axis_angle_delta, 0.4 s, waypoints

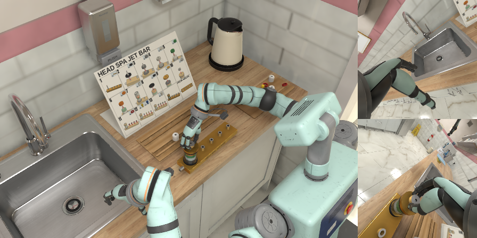R 474 119 124, 0 -1 -100, -3 100 -1, 20, tips 13 23 104, 20 55 105, 5 57 105. L 356 478 272, 0 1 -100, -91 -42 -1, 81, tips 13 10 103, 18 -89 104, 3 -90 105. Base. Camera -88 690 1118, 50 -46 -73, -68 -73 -1

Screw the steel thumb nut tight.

right position: 0.0 0.1 0.0; rotation: 0.01 0.00 -1.00 50.8; gripper: 0.5; thumb: 0.1 1.3 -0.4; index: -0.1 -0.4 -0.1; middle: 0.0 -0.9 -0.3
left position: 0.0 0.1 0.0
base: 0.0 0.0 0.0
